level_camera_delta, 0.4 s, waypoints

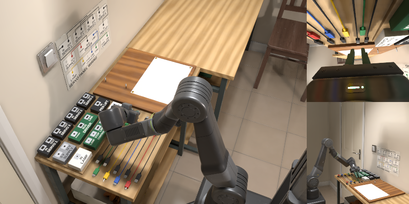R -80 985 876, 30 64 71, -92 0 39, 20. Base. Camera 1045, 0 72 69, 100 -1 0

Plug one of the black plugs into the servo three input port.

R508543524500501500500 B500500500
